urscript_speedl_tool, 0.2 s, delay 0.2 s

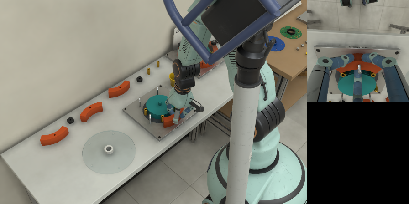R 99 1048 933, -6 100 2, -96 -6 -29, 24, tips 0 -18 145, 15 9 145, -21 12 146. Base. Camera 1932, 0 72 69, 100 -1 0

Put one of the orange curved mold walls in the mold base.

speedl(in_tool([0.003, 0.000, -0.001, 0.00, 0.00, 0.00]), a=5)
rq_move(210)
set_thumb([0.003, -0.018, 0.001])
set_index([0.019, -0.001, 0.002])
set_middle([-0.050, 0.028, 0.018])
set_base([0.000, 0.000, 0.00])
